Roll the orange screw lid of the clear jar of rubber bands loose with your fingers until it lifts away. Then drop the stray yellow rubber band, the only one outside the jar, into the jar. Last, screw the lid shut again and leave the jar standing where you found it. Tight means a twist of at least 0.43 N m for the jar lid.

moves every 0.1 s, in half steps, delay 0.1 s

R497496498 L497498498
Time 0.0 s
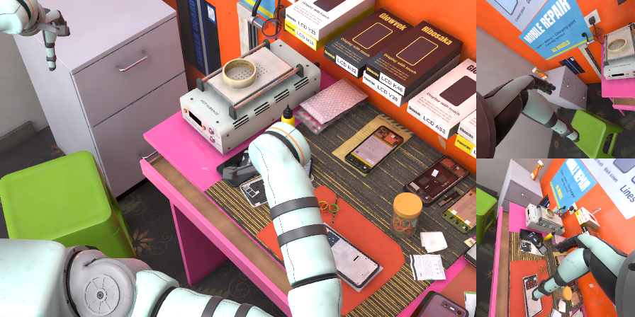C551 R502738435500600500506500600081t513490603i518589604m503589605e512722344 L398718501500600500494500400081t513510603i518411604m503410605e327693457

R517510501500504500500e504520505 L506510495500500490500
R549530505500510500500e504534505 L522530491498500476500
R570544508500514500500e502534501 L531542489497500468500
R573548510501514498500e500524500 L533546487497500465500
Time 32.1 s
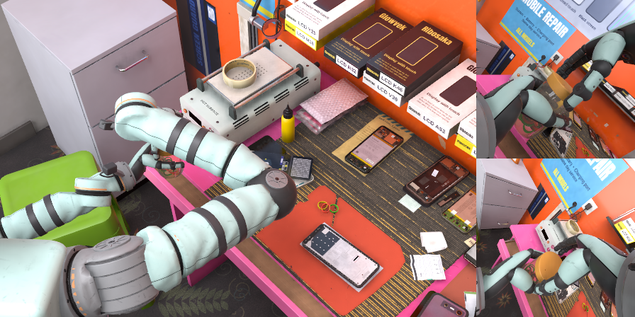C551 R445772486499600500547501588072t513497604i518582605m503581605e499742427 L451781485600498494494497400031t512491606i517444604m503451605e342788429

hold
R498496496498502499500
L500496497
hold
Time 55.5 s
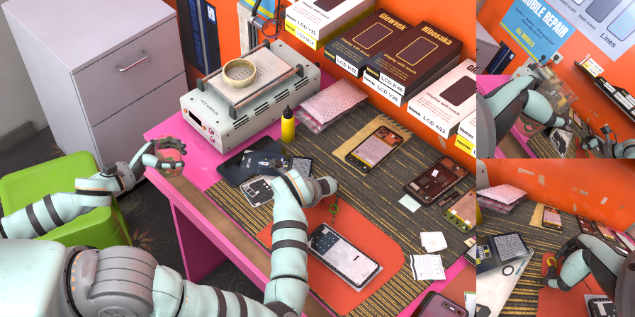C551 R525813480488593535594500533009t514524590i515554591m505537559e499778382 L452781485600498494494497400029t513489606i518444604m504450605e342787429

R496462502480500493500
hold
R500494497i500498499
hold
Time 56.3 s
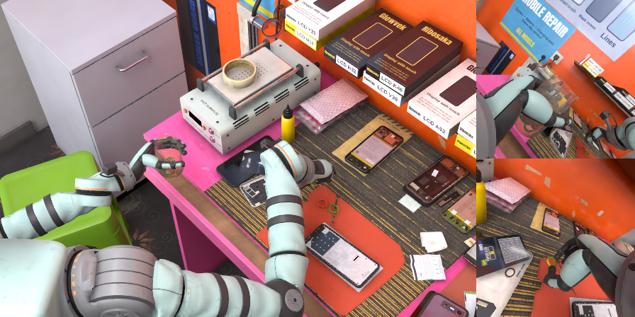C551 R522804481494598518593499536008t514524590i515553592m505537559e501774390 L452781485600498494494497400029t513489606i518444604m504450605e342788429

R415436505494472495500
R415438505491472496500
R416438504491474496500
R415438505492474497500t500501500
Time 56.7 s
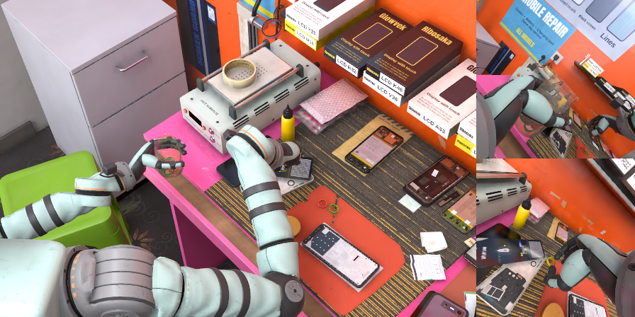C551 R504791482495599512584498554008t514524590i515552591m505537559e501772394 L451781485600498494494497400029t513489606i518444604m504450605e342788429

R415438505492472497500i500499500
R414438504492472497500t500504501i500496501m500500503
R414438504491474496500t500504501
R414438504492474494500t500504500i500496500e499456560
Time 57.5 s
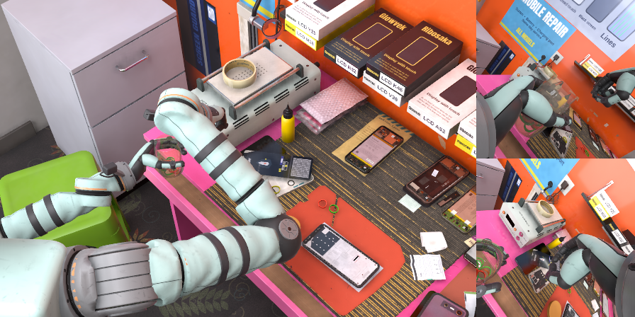C551 R468768484501600501556499583000t515530591i516545592m505537562e501757416 L452781485600498494494497400029t513489606i518444604m504450605e342788429

R404502504499482502500t500504500e468492548
R425520503500488503500t500504500i500499499e474498533
R450530499500494503500t500500499i500498499
R474518498t500501498i500498498m500500499
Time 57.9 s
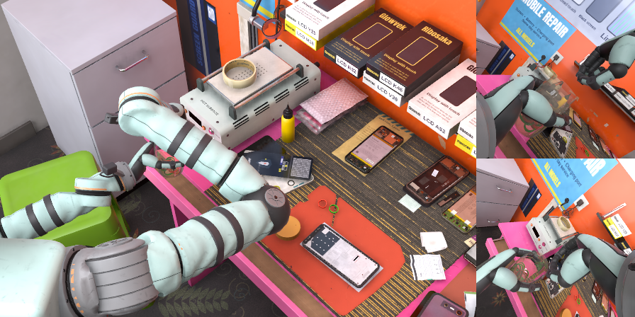C551 R449769485501600500544499590000t514533591i516543592m505537562e496752426 L451781485600498494494497400029t513489606i518444604m504450605e343788429

Rm500500498
R497496498m500500498
Ri500498499m500500498
R504494498t500501500
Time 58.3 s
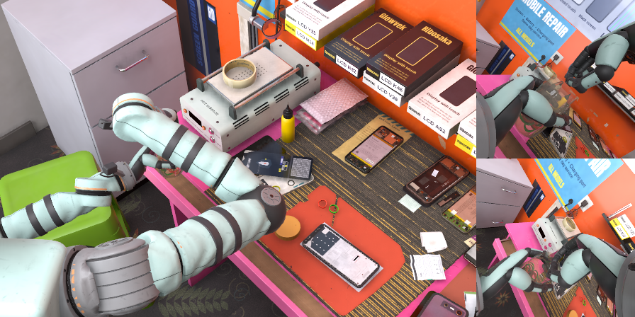C551 R446771485500600500544500590000t514533590i516542591m506537560e494754427 L452781485600498494494497400029t513489606i518444604m504450605e342788429

R534480498500506500500t500497500i499503500m499500500
R567470498500512500500t500490501i499513501m500500502
R586486496500520500500t500487500i498518500m500500502e534490458
R592510495500526500500t499488501i498515500m500500502e528508454
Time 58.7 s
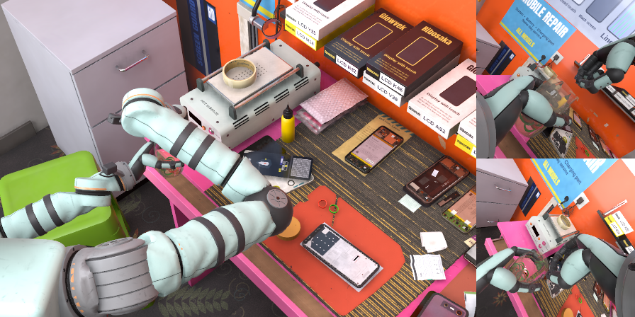C551 R453768486500600500547500588000t514530590i516546592m505537560e499751423 L451781485600498494494497400029t513489606i518444604m504450605e342788429

R584536496500526500500t500492500
R572556498501526498500t500496500m500500501
R567566498500526497500
R565570497500526497500
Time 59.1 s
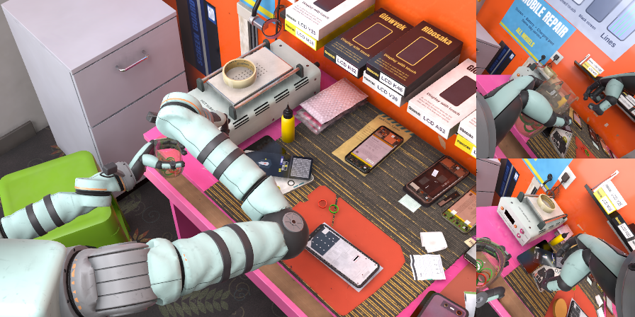C551 R472776485499600500564501577019t514518591i514561592m505537562e504754413 L452781485600498494494497400029t513489606i518444604m504450605e342788429

R564570496501526498500
R561572496501524498500
R561574496501524498500
R561572496500524500500
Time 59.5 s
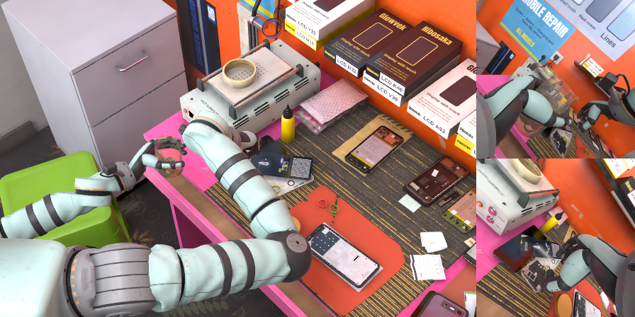C551 R487792485500600500577500564019t514517590i514561592m505537562e505760405 L452781485600498494494497400029t513489606i518444604m504450605e342787429

R554564496500522500500
R542552497501518498500
R524528498
R504506498501502498500
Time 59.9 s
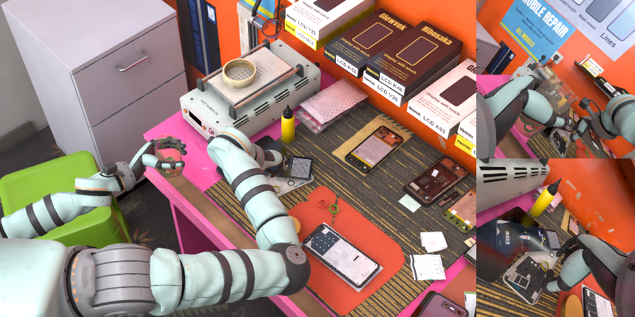C551 R499807485499600499587501550019t514517590i514561592m505537562e504764402 L452781485600498494494497400029t513489606i518444604m504450605e342788429

hold
R497496498
R500500497
R506520499
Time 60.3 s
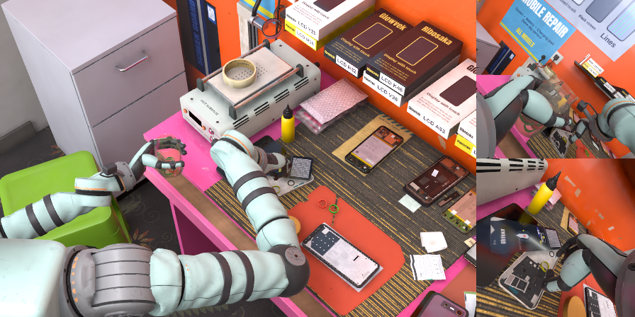C551 R500808485500600500587500549019t514517590i514561592m505537562e504765401 L451781485600498494494497400029t513489606i518444604m504450605e342788429

R510540497
R507540498501502498500
R501530498
R500514497
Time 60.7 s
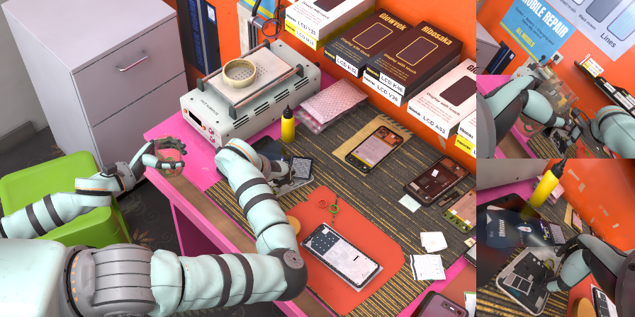C551 R502815485500600500587500549019t514517590i514561592m505537562e503767401 L452781485600498494494497400029t513489606i518444604m504450605e342788429

hold
hold
hold
Ri500501500
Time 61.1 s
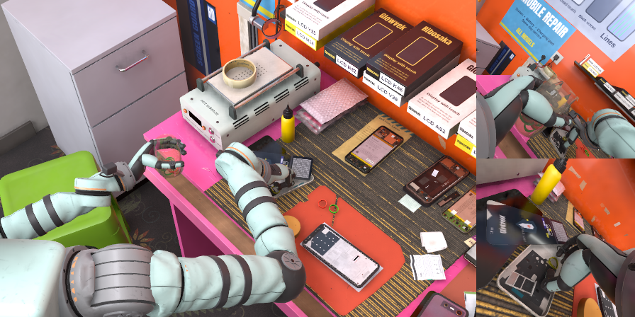C551 R502817485500600500588500548019t514518590i514561591m505537562e502768401 L451781485600498494494497400029t513489606i518444604m504450605e342787429

R497500498t499499501
hold
hold
hold
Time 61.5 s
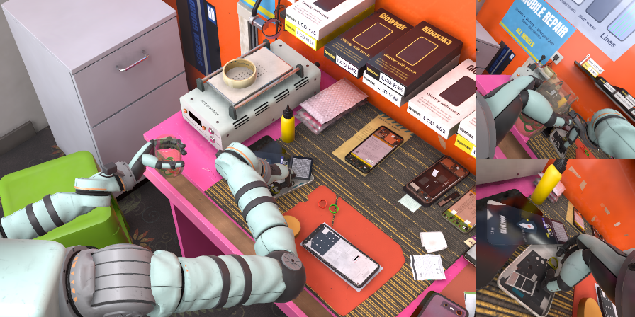C551 R502817485500600500588500548019t514518590i514562591m505537562e502768401 L451781485600498494494497400029t513489606i518444604m504450605e343787429

R500500497
Rt500500501i500499500
Rt501504501i501495501
hold
Ri500495500
Rt500502500i500495500
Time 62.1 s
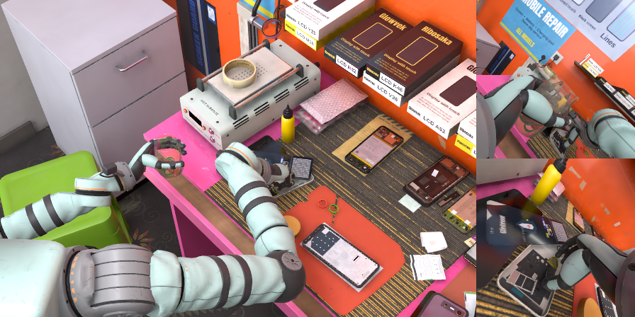C551 R502817485500600500588500548014t514521590i515558592m505537562e502768401 L451781485600498494494497400029t513489606i518444604m504450605e343787429

Ri500495500
Rt500502500i501495500
Rt500503501i500500501
Rt500499500i500499499
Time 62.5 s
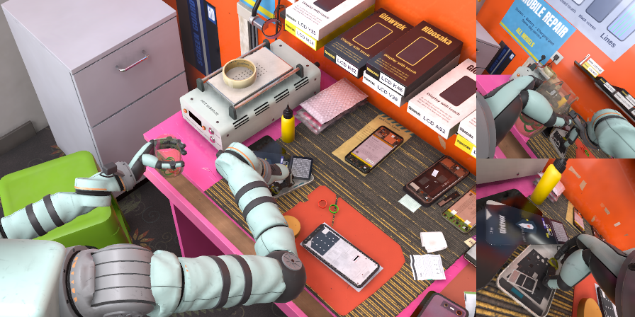C551 R502817485500600500588500548009t514523590i515553592m505537562e502768401 L451781485600498494494497400029t513489606i518444604m504450605e343787429

Rt500500501i500498499m500500498
hold
Rt500500501m500500498
Ri500499500
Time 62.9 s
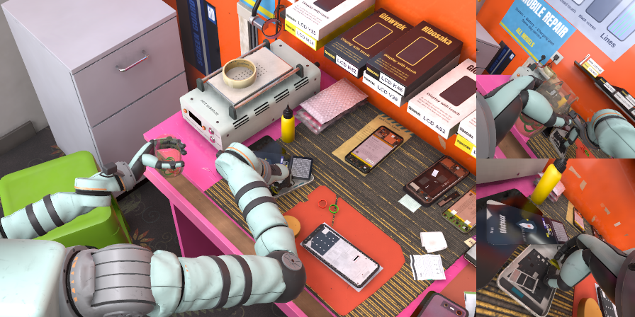C551 R502817485500600500588500548007t514524590i515551591m505537561e502768401 L451781485600498494494497400029t513489606i518444604m504450605e342787429

Rm500500499
R498498499i500499500
hold
hold
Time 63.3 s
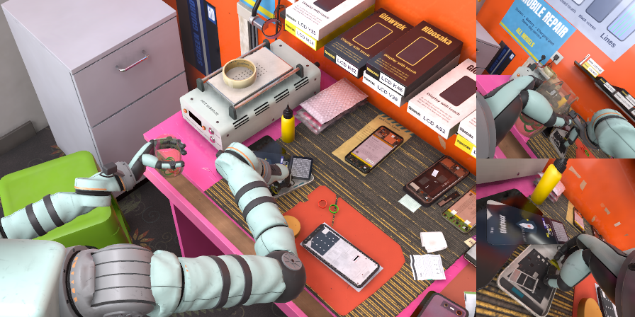C551 R502817485500600500588500548007t514524590i515550591m505537559e502768401 L451781485600498494494497400029t513489606i518444604m504450605e342787429

R497490498t501500500
R497482498
R498478499t500501500i500499500
R498476499
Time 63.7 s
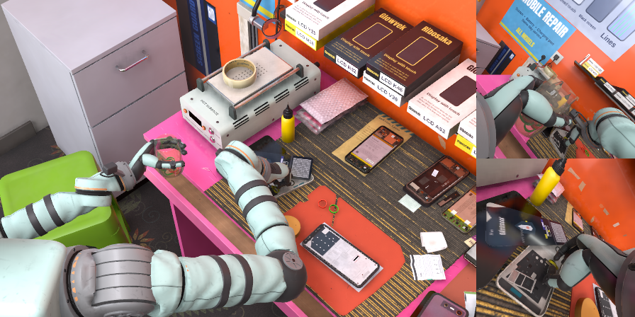C551 R502815485500600500587500548006t515524590i515550591m505536559e503767401 L452781485600498494494497400029t513489606i518444604m504450605e342788429

R500466497t500504501i500496501m500500503
R497458498t500504501
R497470498t500504501i500496501
Rt500504500i501495500
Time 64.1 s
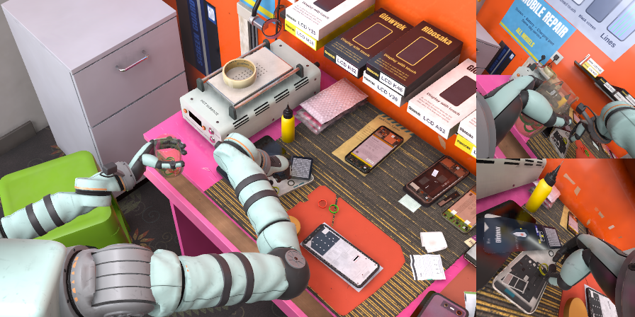C551 R502809484500600500587499548001t515528591i515547592m505536562e504765401 L451781485600498494494497400029t513489606i518444604m504450605e342788429

Rt500504500
R498496499t500504499
Rt500504500
Rt500504500
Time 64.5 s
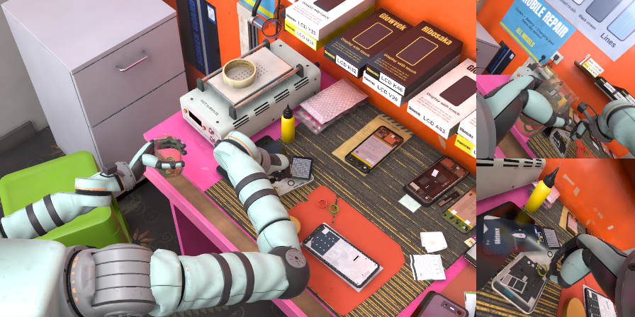C551 R502809485500600500588500548000t515532591i516543592m505536562e504765401 L452781485600498494494497400029t513489606i518444604m504450605e342788429

Rt500499500i499505500
Rt500493499i499510499
Rt500487499i498514499
Rt499486501i498514500
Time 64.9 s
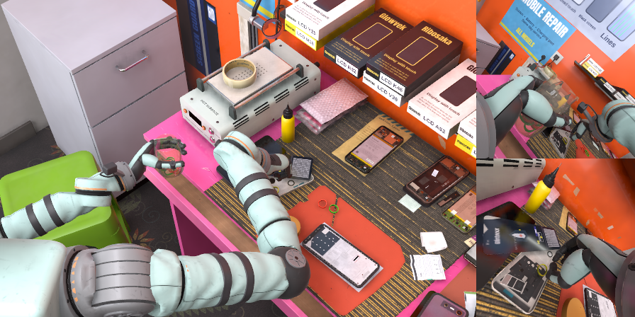C551 R502808485500600500588500548001t514529590i515550591m505536562e504765401 L451781485600498494494497400029t513489606i518444604m504450605e342788429

hold
Rt499495500
Rt500498499
hold
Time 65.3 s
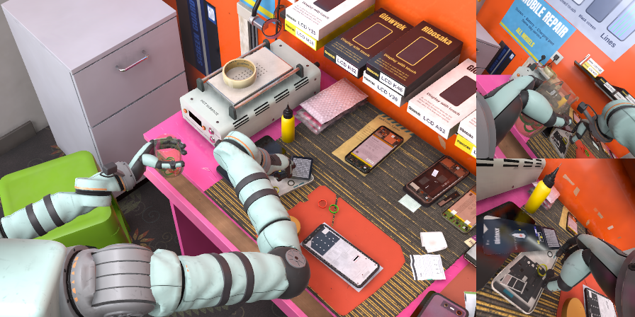C551 R502809485500600500588500548019t513518591i514561592m505536562e504765401 L451781485600498494494497400029t513489606i518444604m504450605e342788429

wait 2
R495506496500508500500
R494516495500518500500
R495522494500520500500
R495524494500516500500
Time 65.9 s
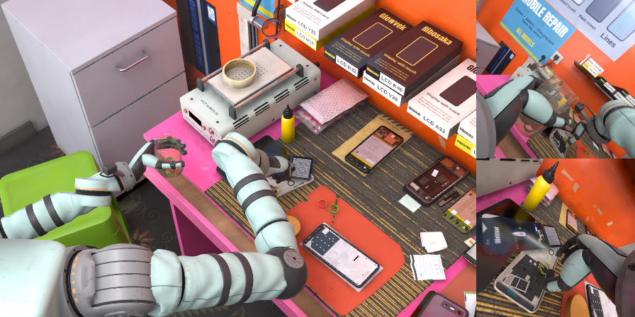C551 R502811484500600500590500543019t514517590i514561592m505536562e502767402 L452781485600498494494497400029t513489606i518444604m504450605e342788429

R496524495500510500500
R497522498
R497512498
hold
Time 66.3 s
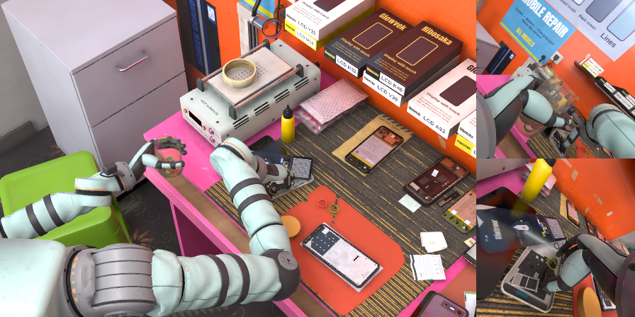C551 R501817484500600500594500535019t514517590i514561592m505536562e500770403 L452781485600498494494497400029t513489606i518444604m504450605e342788429

hold
hold
hold
Rt500499501
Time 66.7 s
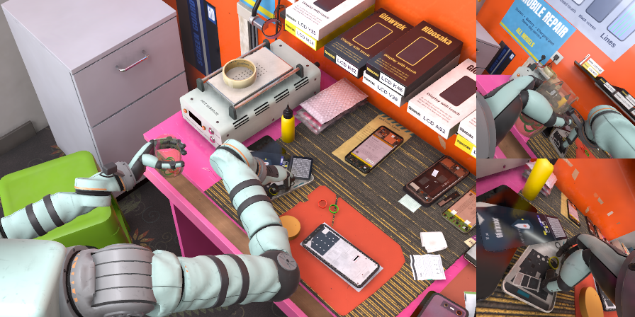C551 R501817484500600500594500535019t514517590i514561591m505536562e500770403 L451781485600498494494497400029t513489606i518444604m504450605e342788429

Rt500502501i500497500
R498498499t501505500i501495500
hold
Ri501495500
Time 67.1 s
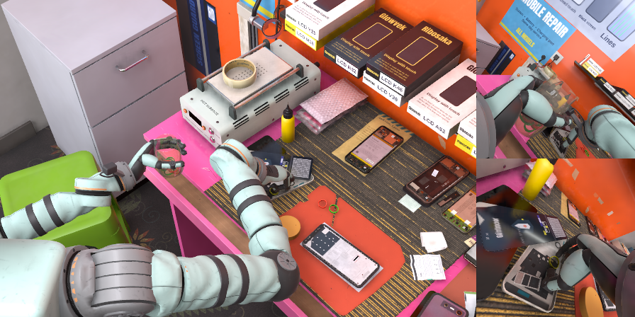C551 R501817484500600500594500535015t514520590i514558591m505536562e500770403 L451781485600498494494497400029t513489606i518444604m504450605e342788429

Ri500495500
Rt500501500i500495500
Rt500502500i500495500
Rt500503501i500499500
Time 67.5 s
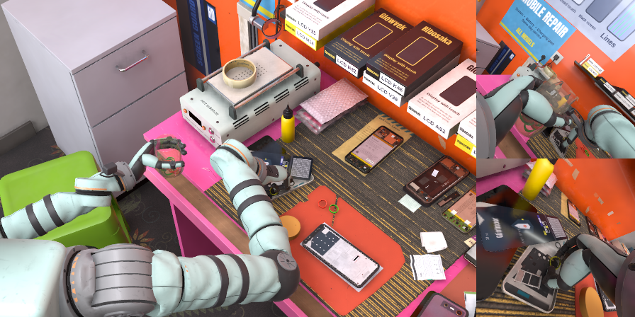C551 R501817484500600500594500535009t515523590i515553592m505536562e500770403 L451781485600498494494497400029t513489606i518444604m504450605e342788429

Rt500504501i500501500
Rt500504501
hold
R498496499t500502500
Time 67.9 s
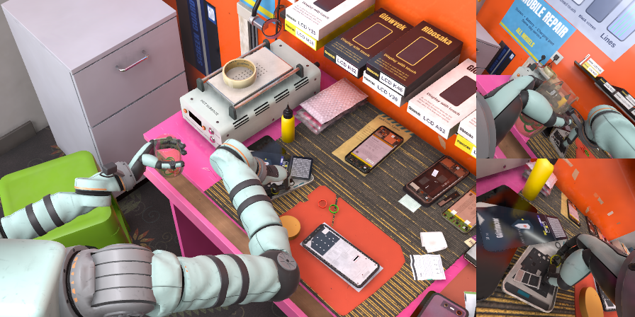C551 R501817484500600500594500535005t514527590i515553592m505536562e500770403 L451781485600498494494497400029t513489606i518444604m504450605e342788429

R498490499t500502500
R498482499t500502500
R498478499t500503500
R500476497t500503500
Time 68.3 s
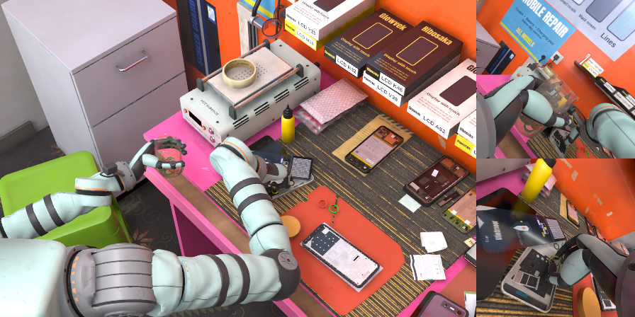C551 R501815484500600500594500535003t515530590i515553592m505536562e500770403 L452781485600498494494497400029t513489606i518444604m504450605e342788429

R498466499t500503500
R498462499e507484508
R497474498t500503500
R497488498
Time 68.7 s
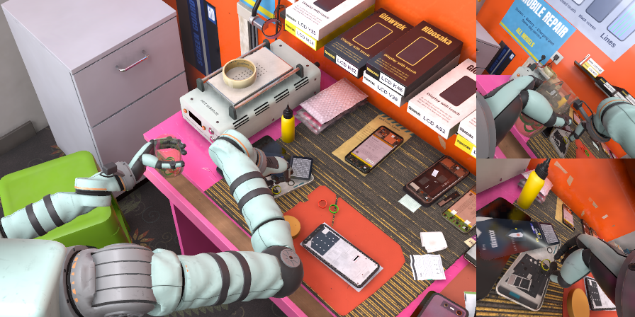C551 R501809484500600500594500535000t515533590i515553592m505536562e501768403 L451781485600498494494497400029t513489606i518444604m504450605e342787429

Rt500503500
Rt500503500
Rt500499499i500498499m500500499
Rt500501500i500497500m499500500
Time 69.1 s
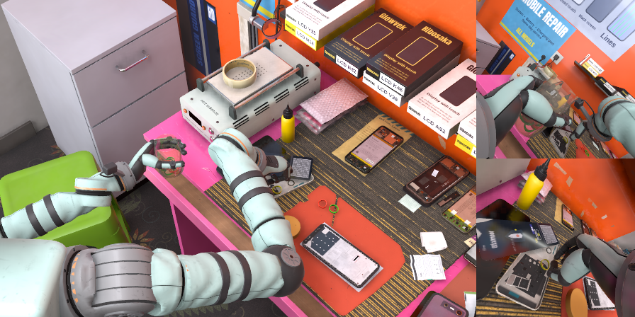C551 R501809484500600500594500535000t515536591i515553592m505536562e502767403 L452781485600498494494497400029t513489606i518444604m504450605e342787429

Rt500501500i501495500
Rm500500501
R501498498500496500500t500489500i500503500
R509502502500484500500t499483500i498510500
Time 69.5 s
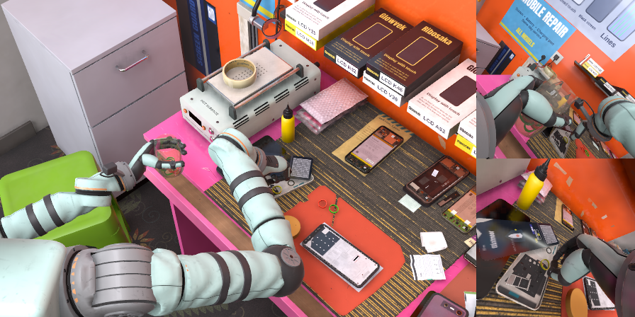C551 R501809484500600500593500536000t515536590i516549592m505536562e502767403 L451781485600498494494497400029t513489606i518444604m504450605e342787429

R510506503500482500500t499483501i498511500
R506510499500490500500t499490501
R500516497t500496500
R497520498
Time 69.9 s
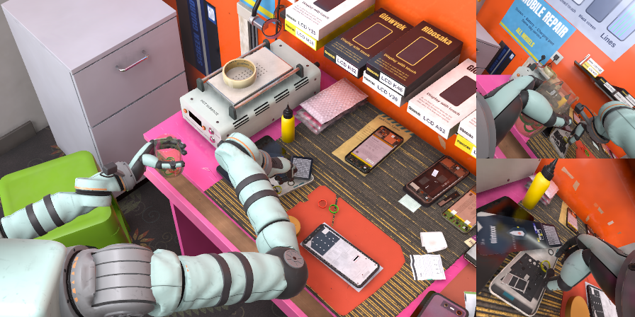C551 R503812484500600500590500544017t514519591i514560592m505536563e503766401 L452781485600498494494497400029t513489606i518444604m504450605e342787429

R497520498
R498516499
R498510499
hold
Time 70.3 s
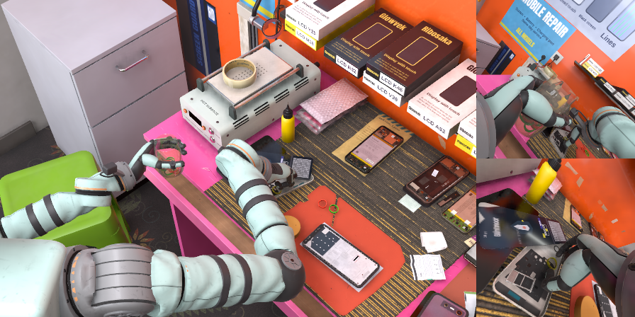C551 R503816484500600500590501544018t514518591i514560592m505536563e502768401 L451781485600498494494497400029t513489606i518444604m504450605e342787429

hold
hold
R498496499504500495500t500501500i500499500
R497494498503500492500t500502499i500498499m500500498
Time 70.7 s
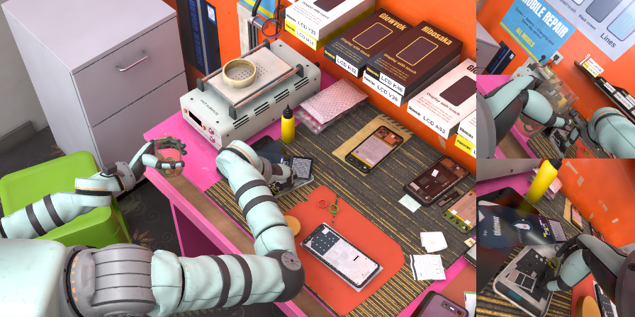C551 R503817484500600500590500544018t514518591i514560592m505536563e502768401 L451781485600498494494497400029t513489606i518444604m504450605e342787429

R497494498502500494500t500501500i500499500m500500499
Rt500502500i500499500m500500499
Rt500501500i500499500m500500499
Rt500501500i500499500m500500501
Ri500498500m500500501
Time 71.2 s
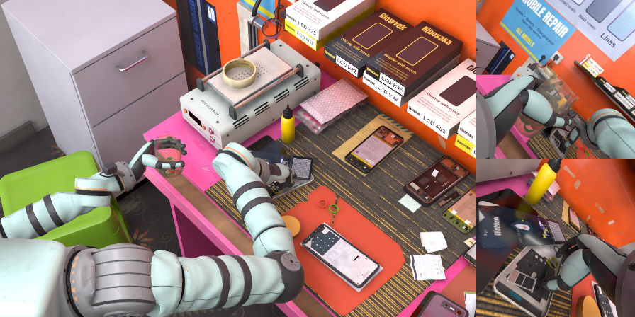C551 R503816484504600502590496544014t514520590i514558591m505536561e502769401 L451781485600498494494497400029t513489606i518444604m504450605e342787429

R498498499500500503500i500499500
R498500499
R500498497499500502500i500501500
hold
hold
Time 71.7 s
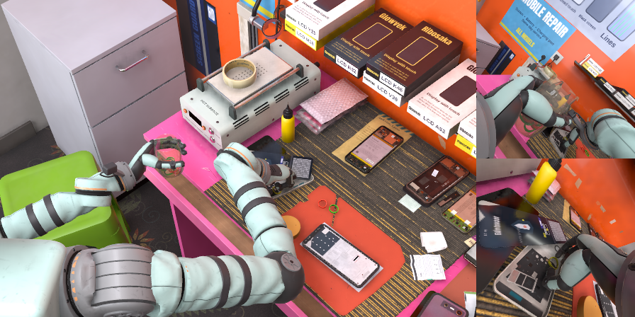C551 R503817484502600501590498544014t514521590i514558591m505536562e502769401 L451781485600498494494497400029t513489606i518444604m504450605e342787429

hold
hold
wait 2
Rt500502500i500498500
Rt500501500i500499500
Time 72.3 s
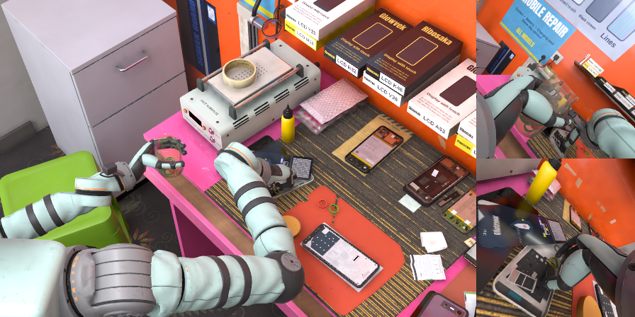C551 R503817484502600501590498544014t514521590i514558591m505536562e502769401 L451781485600498494494497400029t513489606i518444604m504450605e342787429

Rt500502500i500499500m500500499
Ri500499500m500500498
Rm500500498
Rm500500498
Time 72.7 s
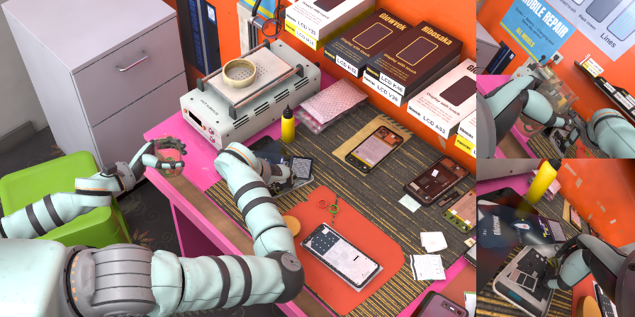C551 R503817484502600501590498544012t514522590i514557591m505537561e502769401 L451781485600498494494497400029t513489606i518444604m504450605e342787429

Rt500501500i500499500
hold
Ri500499500
Rt500501500
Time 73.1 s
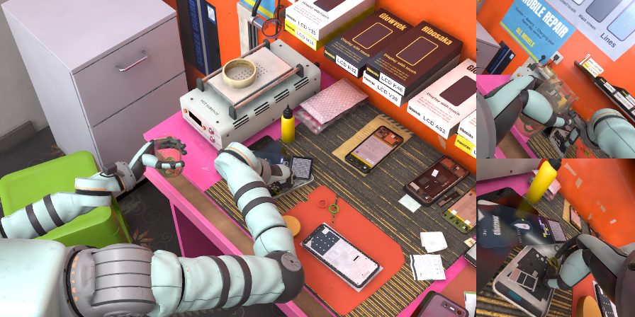C551 R503817484502600501590498544010t514523590i514556591m505537559e502769401 L451781485600498494494497400029t513489606i518444604m504450605e342787429

Ri500499500
hold
hold
R498498499497500508500
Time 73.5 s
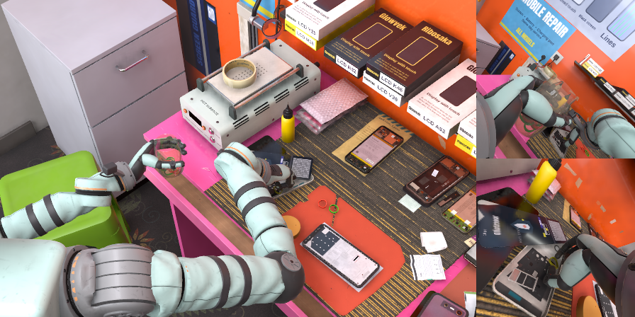C551 R503817484502600501590498544009t514524590i514555592m505537559e502769401 L451781485600498494494497400029t513489606i518444604m504450605e342787429

R498498499493500512500i500499499
R497498498497500508500t500501500
Ri500499500
R498496499
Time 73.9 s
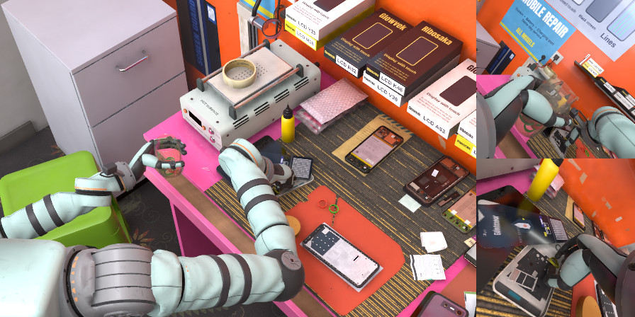C551 R503817484496600498590504544008t514525590i515555591m505537559e502768401 L451781485600498494494497400029t513489606i518444604m504450605e342787429

hold
Rt500501500i500499500
Ri500499500m500500499
hold
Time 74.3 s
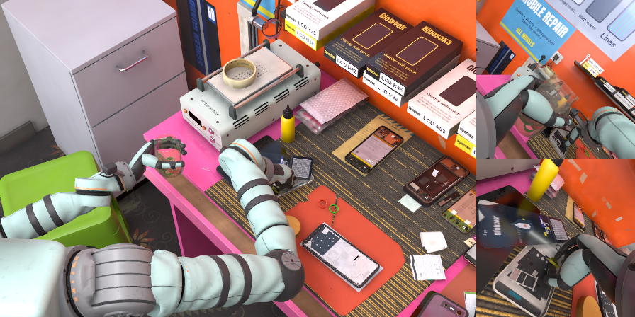C551 R503817484496600498590504544007t514525590i515554591m505537559e502768401 L451781485600498494494497400029t513489606i518444604m504450605e342787429

Rt500501500i500499500m500500499
Ri500499500m500500499
Rt500501500i500499500
Ri500499500
